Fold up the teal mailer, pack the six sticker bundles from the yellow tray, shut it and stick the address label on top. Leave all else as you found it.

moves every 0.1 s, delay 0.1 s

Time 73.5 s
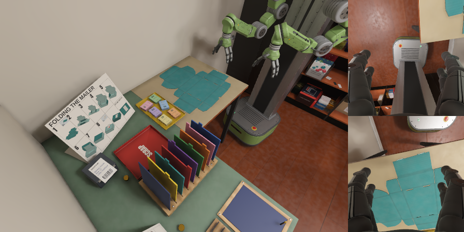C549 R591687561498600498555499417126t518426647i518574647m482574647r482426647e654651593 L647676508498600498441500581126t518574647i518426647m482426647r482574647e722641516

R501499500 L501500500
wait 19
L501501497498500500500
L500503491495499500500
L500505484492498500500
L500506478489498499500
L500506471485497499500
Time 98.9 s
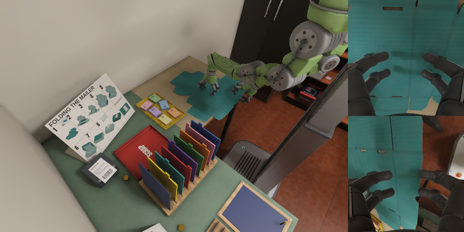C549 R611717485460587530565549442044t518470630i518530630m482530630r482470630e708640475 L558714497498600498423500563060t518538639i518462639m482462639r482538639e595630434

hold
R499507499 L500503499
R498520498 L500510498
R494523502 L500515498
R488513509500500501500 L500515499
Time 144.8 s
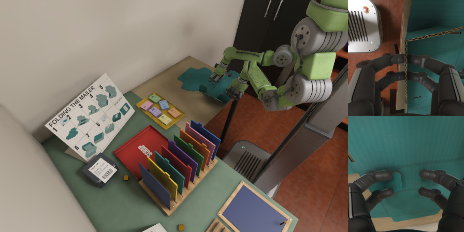C549 R575720528472596505434485426044t519470629i518531631m482531631r482469631e655639486 L597711480484598511424481562000t518507630i518493631m482495631r482509631e615641398

R503490500498500502500
R505478503497500503500t499499502
R506466507
R508463509t499499501 L501499499499501501500
R508467510t500499500
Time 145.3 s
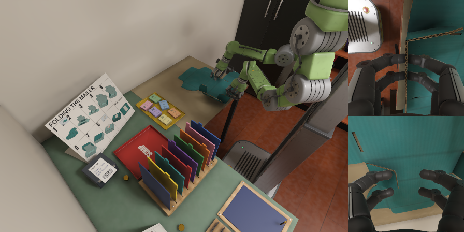C549 R577710530470595503435481427045t518470631i518531631m482531631r482469631e657638486 L597711480484598510424481563000t518507630i518494631m482494631r482508631e615641398

R507475509
R504487505
R501496501t500500499
hold
hold
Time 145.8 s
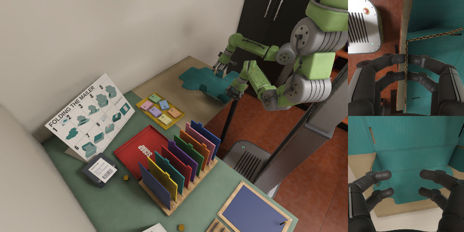C549 R579701533470595502435481427046t518469631i518531631m482531631r482469631e659636486 L597711480484598510425481563000t518507630i518494631m482494631r482508631e615641398

hold
hold
hold
R501499512503500498500t500506500i500496500m500496500r500504500
R502499526506500497500t500507500i500495500m500495500r500505500
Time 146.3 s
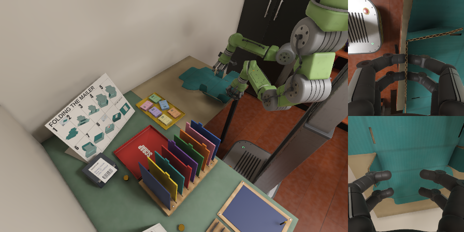C549 R579701534470595503435482427046t518469630i518531631m482531631r482469631e659636486 L597711480484598510425481563000t518507630i518494631m482494631r482508631e615641398

R501499537509500496500i500495500m500495500r500505500 Lr500473476
R501501541510500495500t500503500i500495500m500495500r500505500
R502510530508500496500
R502521515505500498500t500498500i500497499m500498499r500503499
R502526505t500504498i500490496m500490496r500510496
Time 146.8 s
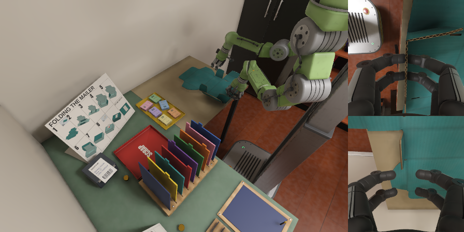C549 R580705552478596516434497425031t518476630i518524631m482524631r482476631e652635493 L596711480484598510425481563000t518507630i518494631m482494631r482508631e615641398

R501524501501500500500t500499500i500499500m500499500r500502500
R501515499t500504499i500494498m500493498r500507498
Rt500499501i500505502m500504502r500496502
Rt500500501
hold
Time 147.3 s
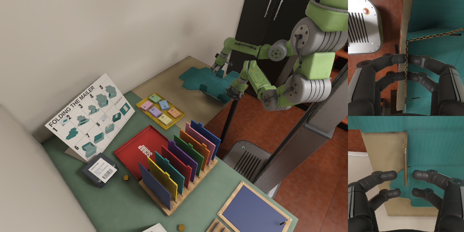C549 R580713553478596517434498425026t518478630i518520629m482519629r482481630e651636495 L597711480484598510425481563000t518507630i518494631m482494631r482508631e615641398

Rt500504501i500497501m500498501r500503501
Rt500507500m500495500r500505500
Ri500495500r500505500
Rt500504500i500495500m500495500r500505500 Lr500473475
Rt500502500i500495500m500495500r500505500
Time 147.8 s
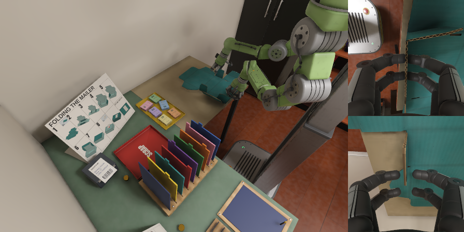C549 R580713553478596517434498425018t518484631i518518631m482517630r482483631e651636495 L597711480484598510425481563000t518507630i518494631m482494631r482508631e615641398

Rt500502500i500495500m500495500r500505500
Rt500503500i500495500m500495500r500505500
Rt500504500i500495500m500495500r500505500
Rt500504500i500495500m500495500r500505500
Rt500504500i500495500m500495500r500505500
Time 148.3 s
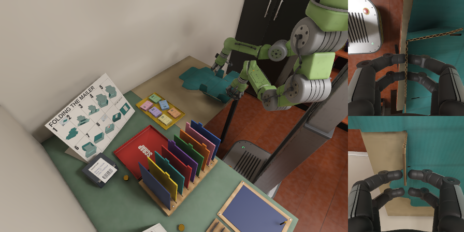C549 R580713553478596517434498425005t518489631i518510631m482509631r482491631e651636495 L597711480484598510425481563000t518507630i518494631m482494631r482508631e615641398

Rt500504500i500495500m500495500r500505500
Rt500504500i500496500m500496500
Rt500501498i500497498m500497498r500503498
Rt500504496i500492494m500492494r500508494
Rt500508493i500487490m500487490r500513490
Ri500486491m500487491r500514490
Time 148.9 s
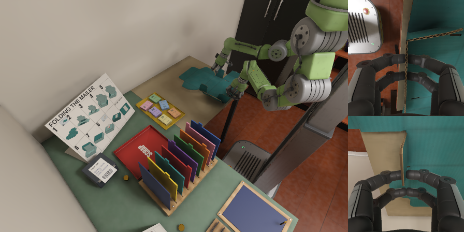C549 R580714553478596517434498425000t518491630i518506630m482506630r482494630e651636495 L597711480484598510425481563000t518507630i518494631m482494631r482508631e615641398

Rt500509495m500487492r500514491
hold
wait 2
R501498499
R504494496502500502500
R509490491504500504500
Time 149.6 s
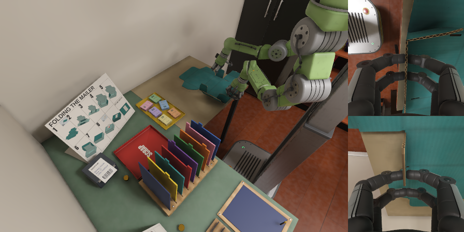C549 R581713553478596517434498425000t518492630i518506630m482506629r482495630e651636494 L597711480484598510425481563000t518507630i518494631m482494631r482508631e615641398

R513488488505500506500
R516488486505500507500
R519491484506499507500 Lt501487490i499524481m499525482r499474474
R520495483506499507500
R520499482505500506500i500485489
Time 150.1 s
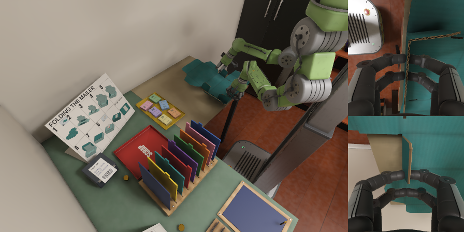C549 R587707548467591526434498425000t518492631i518507631m482506629r482495630e665641483 L597711479484598509426482564000t518508631i518494631m482493631r482507630e615641398

R519502482504500506500 L499499503501498501500
R513503488503500504500
R506503494
hold
hold
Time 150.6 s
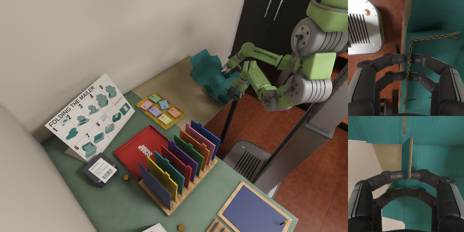C549 R593706543459585533434498425000t518492631i518507632m482506629r482495630e676643473 L597711479484598509426482564000t519508631i518494631m482492631r482507630e615641398

hold
R505503496498504499500 L495498507
R508504495498508499500 L490498511
R507507496500506501500 L486499514
R504509498503502503500 L483499516
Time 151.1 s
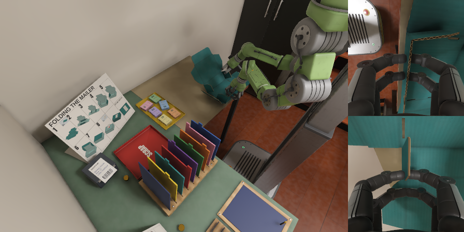C549 R594706542462586535430497429000t518492630i518507631m482506629r482495630e676642473 L595711481484598509426482565000t519509631i518494631m482492631r482507630e615641400

R500511500504501503500 L482499517t499485489i500523482r500475476
R498512502503500503500 L482498517
R497512503503500503500 L484498515
R498513501502500503500 L486498513
R500509500 L492498508
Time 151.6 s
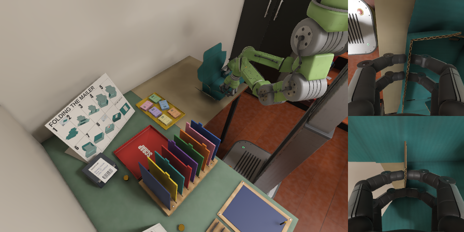C549 R593710544457580541428497431000t518492630i518506630m482506629r482495630e678644471 L586711488484598509425482564000t518508631i518494631m482492632r482506629e612640410

L497498503
hold
R502505497500500499500
hold
R501505498
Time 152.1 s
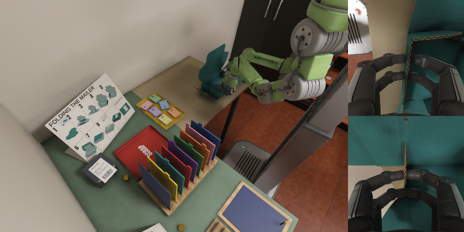C549 R593710545456579542428497431000t518492630i518506630m482506629r482495630e678644471 L585711489484598509426482564000t518508631i518494631m482492632r482506629e612640410

Lt500488492i500518487m500521487r500480484
Lt500496497i500507496m500508496r500492495
Lt500501500i500499500m500501500r500501500
Lt500502500m500499500
Rt501508496 Lt500502500i500498500m500498500r500502500
Lt500502500i500497500m500498500r500502500
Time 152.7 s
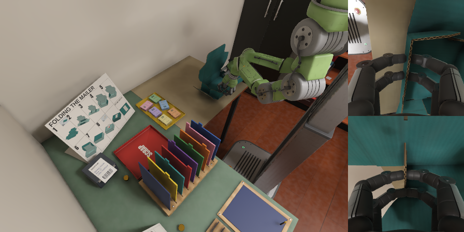C549 R593710545456579542428497431000t518492630i518506630m482506629r482495629e678644471 L584711490483598510425481563002t518511631i518493631m482490632r482508630e612640410

Lt500505500i500492500m500494500r500506500
Lt500510499i500488499m500488498r500511500
Lt500514499i500484499m500485498r500515500
Lt500516500i500483500m500484499r500518501
Lt500510500
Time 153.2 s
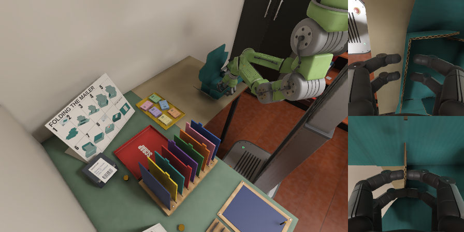C549 R593710545456579542428497431000t519492630i518506630m482506629r482495629e678644471 L584710490483598510425481563024t518521631i518481630m482480631r482518630e612640410

Lm500494500
Lr500503500
hold
L500498500
L500486500
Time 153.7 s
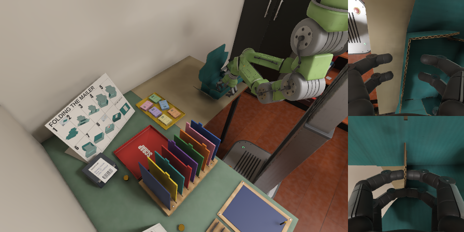C549 R593710545456579542428497431000t519492630i518506630m482506629r482495629e678644471 L584710490483598510425481563046t518531631i518470631m482469631r482531631e612640410

L499473499501499499500
L492464495502493498500
L485460491503486496500
L477466487505478493500
L469473483507473490500
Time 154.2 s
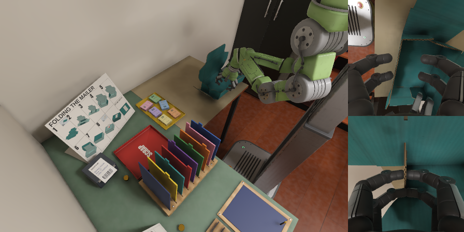C549 R593710545456579542428497431000t519492630i518506630m482506629r482495629e678644471 L580694487486598512415482550046t518531631i518469631m482469631r482531631e612637407

L466477481508470490500
L466480481507470490500
L464487481507471489500
L462494481507471489500
L460502482506470488500
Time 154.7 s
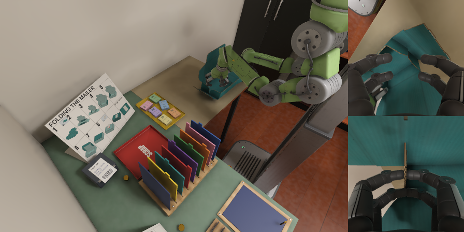C549 R593710545456579542428497431000t519492630i518506630m482506629r482495629e678644471 L563685476497597522400498495046t518531631i518469631m482469631r482531631e610634403

L458507483506471487500
L457511483506472487500
L457513483506472487500
L459518484506473488500
L465524487505476490500
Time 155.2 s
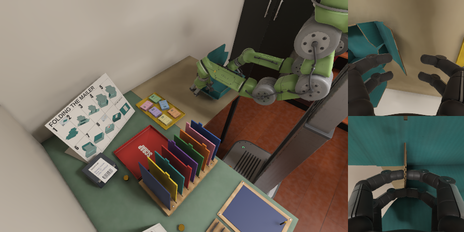C549 R593710545456579542428497431000t519492630i518506630m482506629r482495629e678644471 L541690467507593535420526446046t518531631i518469631m482469631r482531631e602633405

L480529492503486494500
L494528497501495499500
L500518500
hold
hold
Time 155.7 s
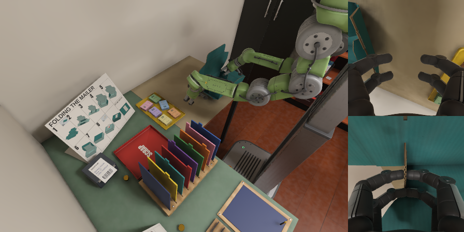C549 R593710545456579542428497431000t519492630i518506630m482506629r482495629e679644471 L534703465508591540434534434046t518531631i518469631m482469631r482531631e596636406

hold
Ri501485489
hold
L501500501
hold
hold
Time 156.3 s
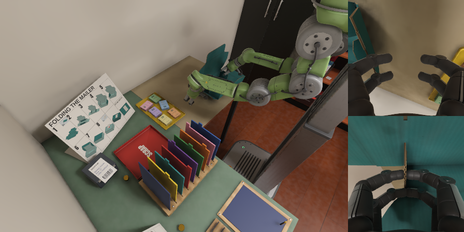C549 R593710545456579542428497431000t519492630i518506630m482506629r482495629e678644471 L534703465507592540433534434046t518531631i518469631m482469631r482531631e596636406

hold
L510505508501499501500
L520508516503498503500
Ri501485489 L526502521506497505500
Ri501485489 L529492525509496507500i500499500
Ri501485489 L530486526511495508500
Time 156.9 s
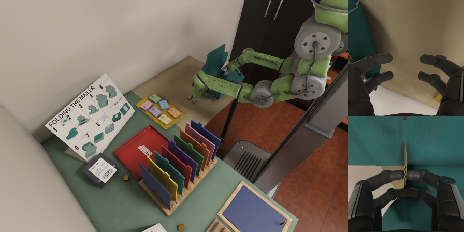C549 R593710545456579542428497431000t519492630i518506630m482506629r482495629e678644471 L543704473501589545434534433046t518531631i518470631m482469631r482531631e606638402

Ri501485489 L529484526512495508500
Ri502485489 L528484526512495509500
Ri502485489 L528487525512494510500
Ri502485489 L526492522514493512500
Ri502485489 L524498519515492514500i500499500
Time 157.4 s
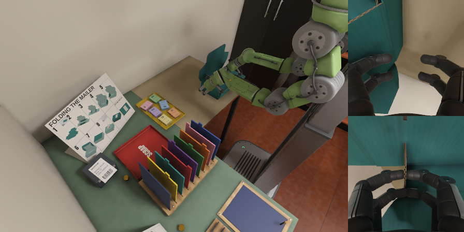C549 R593710545456579542428497431000t519492630i518506630m482506629r482495629e678644471 L557698487483578560435536434046t518531631i518469630m482469631r482531631e616639394

Ri502485489 L519504514513493514500
Ri502485489 L515509510511494512500
Ri502485489e500499500 L512513508510494512500e499515491
Ri502485489 L510516506504496516500i500498501
Ri502485489 L508518504497498519500
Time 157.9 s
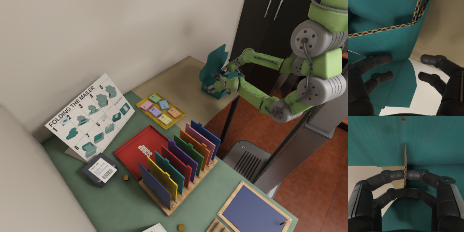C549 R593710545456579542428497431000t519492630i518506630m482506629r482495629e678644471 L566701495458556571434535433045t518531631i518470630m482469631r482531631e620643385

Ri502485489 L505519503491498519500i500497502
Ri502485489 L502519502487499518500
Rt499508496i502485489 L500513501490499512500
Ri502485489 L499505500495499505500
Ri502485489
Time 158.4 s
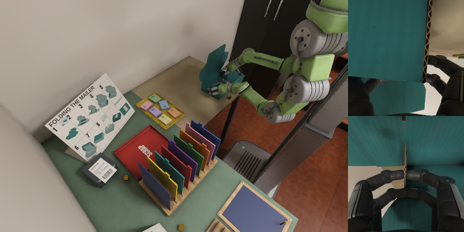C549 R593710545456579542428497431000t518492631i518506630m482506629r482495629e678644471 L568709497440549563429505430048t518531631i518467631m482469631r482531631e616649389

Rt500508495i502485489 L498502498
Ri502485489 Lm500502500r500498500
Ri502485489 L498505496497499498500t500496500m500505500r500495500
Ri502486489 L499509494494499496500m500505500r500495500
Ri502486489 L500512493492499494500t500494500m500505500r500495500
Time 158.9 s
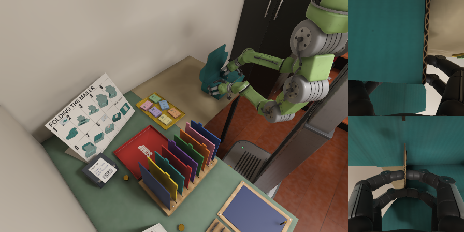C549 R593710545456579542428497431000t518492631i518506630m482506629r482495629e678644471 L568710496441552562430504429047t518529631i518466632m482472631r482528631e616649389

Ri502486489 L500511493491499494500t500495500m500505500r500495500
Ri502486489 L500510494491499495500m500505500r500495500
Ri502486489 L500510494492499495500m500505500r500495500
Ri502486489 L500510494494500496500t500499500m500505500r500495500
Ri502486489 L500509494495500497500t500499500m500505500r500495500
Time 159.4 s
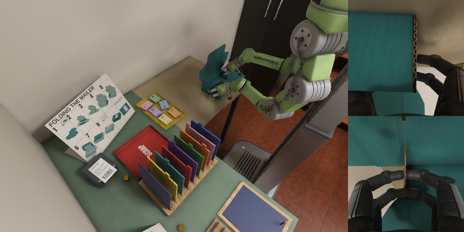C549 R593710545456579542428497431000t518492631i518506630m482506629r482495629e678644471 L568714493446566552431501428042t518523631i518465632m482479631r482521631e616647392

Ri502486489 L501507494496500499500t500498500m500505500r500495500
Ri502486489 Lt500498500m500501500r500495500
Ri502486489 Lt500497500r500495500
Ri502486489 Lt500497500r500495500
Ri502486489 Lt500497500r500495500
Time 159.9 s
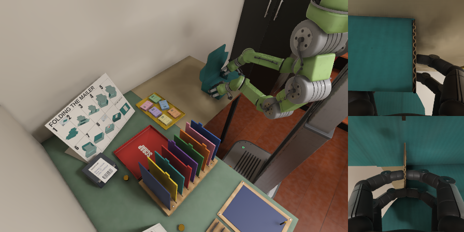C549 R593710545456579542428497430000t518492631i518506630m482506629r482495629e678644471 L569715493449570549431501427038t518520631i518466632m482480631r482514631e616647393

Ri502486489 Lt500497500r500500499
Ri502486489
Ri502486489 L500505496t500498500
Ri502486489 Lt500498500
Ri502486490 Lt500498500
Ri502486490 Lt500498500
Ri502486490
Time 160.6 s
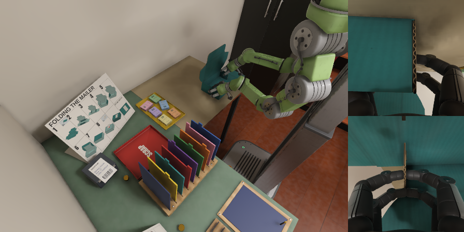C549 R593710545456579542428497430000t518492631i518506630m482506629r482495629e678644471 L569715492449570549432501427034t518515631i518466632m482480631r482514631e616647393

Ri502486490 L499504496t500498500
Ri502486490 L498503497t500503499i500503499m500502499r500499499
Ri502486490 L497501498t500495496i500517495m500514493r500487493
Ri502486490 L497500499t500487491i500528488m500525485r500477485
Ri502486490 L497500499t500483488i500532483m500529479r500473479
Ri502486490 L498499500t500487491i500524488m500526481r500474480
Ri502486490
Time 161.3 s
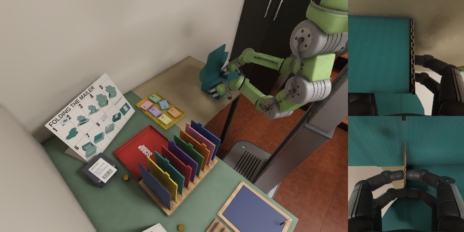C549 R593710545456579542428497430000t518492631i518506630m482506629r482495629e678644471 L568715492448570549431500427019t518511628i518476629m482484629r482511629e616647393

Ri502486490 Li500519490m500525483
Ri502486490 Lt501491494i500507498m500523486r500478483
Ri502486490
Ri502486490 Lm500523485r500478482
Rt500506497i501490493m500490495r500510495 Lt499491493
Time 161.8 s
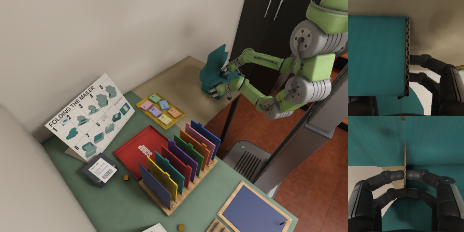C549 R593710545456579542428497431000t518492631i518506630m482506629r482495629e678644471 L567715492448570549431499428006t519508627i518486626m482487628r482508628e616647393

Rt500502499i500497498m500497499r500503499 Lr500477481
Rt500499500i500501500m500501500r500499500
Rt500498500i500501500m500501500
Rt500498500i500502500m500501500r500498500
Rt500497500i500502500m500502500r500497501 Lt501493494i500505499m500521487r500480483
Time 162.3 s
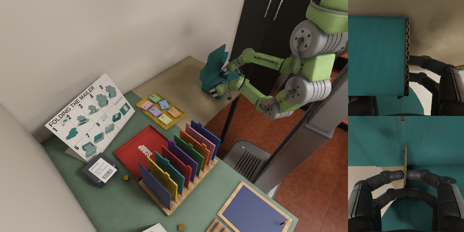C549 R593710544456579542428497430001t518490631i518507631m482508630r482494629e678644471 L567715492448569549431499428006t518508627i518486626m482487628r482508628e616647393

Rt500494501i500508500m500506500r500491502 Lt501491493i500508497m500523484r500477480
Rt500489500i500512500m500512500r500483502
Rt500488501i500513500m500513501r500478503
Rt500490500r500478503
Rr500486503 Li500508497
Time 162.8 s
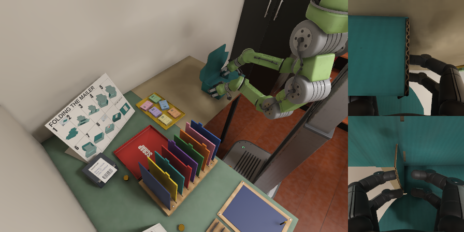C549 R593711544456579542428497430024t518478631i518518630m482518630r482483628e678644471 L567715492448569549431499428005t519507627i518486626m482487628r482508628e616647393

Rt500501499r500500501 Lt499493494i500505499m500521486r500479482
R501500499r500506500 Lt499497497i500499502m500516491r500484487
Lt500497497
Lr500484486
hold
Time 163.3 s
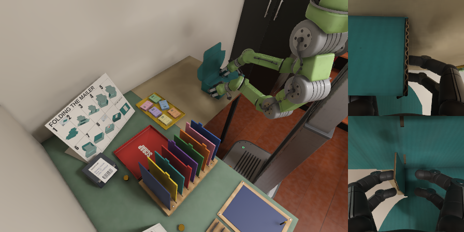C549 R593712544456580542428497431031t518476631i518523631m482523631r482475631e678644471 L567715493448569549431499428007t518508626i518485628m482487628r482507628e616647393

R500496499r500501500 Li500501499
R501483498
R500470495499500500500
R493464485494499497500
R487466477490499494500 Lt500497498
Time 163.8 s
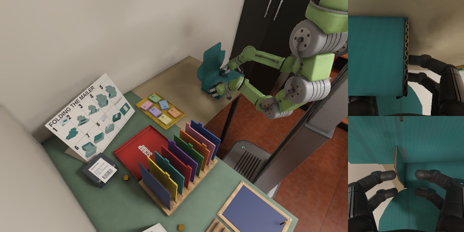C549 R593705544456580541428497431030t518477631i518523631m482523631r482477631e679643470 L567715493448569549431499428007t519507626i518485628m482486628r482507628e616647393

R490479484492499496500
hold
hold
L501499499
R497498494497500498500t500503500i500497500m500497500r500504500
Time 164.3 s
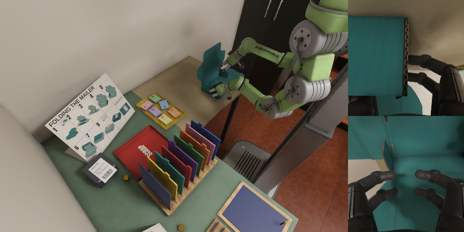C549 R590696537460586532429493430030t518477631i518523631m482523631r482477631e676640472 L567715493448569549431500428007t519507626i518485628m482486628r482507628e616647393

R481492473487500493500t500505500i500495500m500495500r500505500
R464488454479499489500i500495500m500495500r500505500
R453491449479498489500t500503500i500495500m500495500r500505500
R448499452484498490500t500503500i500495500m500495500r500505500 Lr500483486
R447505457489498493500i500495500m500495500r500505500 Lr500483485
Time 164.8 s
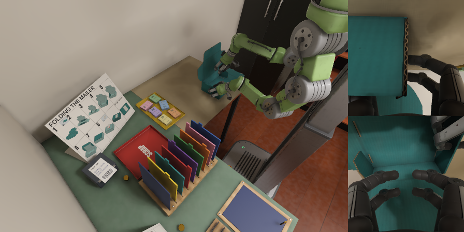C549 R577693520472595510428486432020t518481631i518518631m482517631r482482631e662635480 L567715492448569549431499428007t519507626i518485628m482486628r482507628e616647393

R451509462492498496500t500503500i500495500m500495500r500505500
R468517474495499498500t500504500i500495500m500495500r500505500 Lt500498499
R485521486t500504500i500495500m500495500r500505500
R496514495t500504500i500495500m500495500r500505500
R500504499t500504500i500495500m500495500r500505500
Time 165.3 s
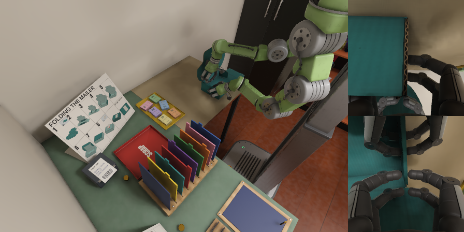C549 R556701503480598498428484432006t518487631i518510631m482509631r482490631e641630483 L567715492448569549431500428007t519507626i518485628m482486628r482507628e616647393

Rt500504500i500495500m500495500r500505500
Rt500505500
Rt500505500
Rt500501499i500498499m500497498r500504498
Rt500507494i500487492m500486491r500514491 Lt500501500i500496502m500511494r500487488
